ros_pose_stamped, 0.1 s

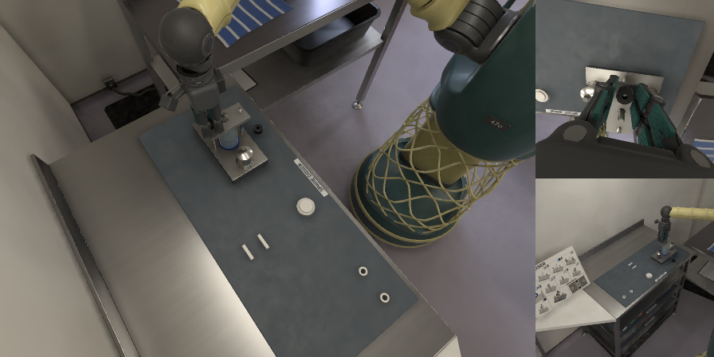R 752 -535 159, 0 1 -100, -41 -91 0, 32. Camera 995 -165 755, -34 -26 -90, -64 76 2
pose: {position: {x: 0.7521, y: -0.5349, z: 0.1593}, orientation: {x: -0.978, y: 0.207, z: 0.000, w: 0.003}}
gripper: {position: 0.0317}

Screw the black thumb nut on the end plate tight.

pose: {position: {x: 0.7532, y: -0.5353, z: 0.1606}, orientation: {x: -0.989, y: 0.147, z: -0.002, w: 0.000}}
